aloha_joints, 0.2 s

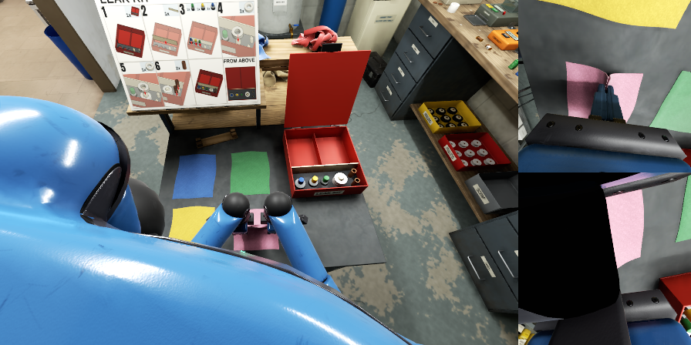R joints -52 3 103 0 -104 -65, 310 80 45, 2 1 -100, 89 45 2, 3. L joints -12 -29 130 0 -100 -51, 258 181 44, 2 0 -100, 89 45 2, 3. Torso joints 716. Base. Head 26 60. Camera 90 29 825, 45 22 -87, 44 -90 0
[-0.204, -0.498, 2.260, -0.008, -1.749, -0.898, 0.03, -0.912, 0.047, 1.795, -0.004, -1.820, -1.126, 0.03, 0.716, 0.000, 0.000, 0.000, 0.451, 1.050]

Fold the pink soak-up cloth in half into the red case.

[-0.239, -0.473, 2.313, -0.038, -1.804, -0.916, 0.03, -0.897, 0.044, 1.867, -0.015, -1.861, -1.099, 0.05, 0.716, 0.000, 0.000, 0.000, 0.449, 1.050]
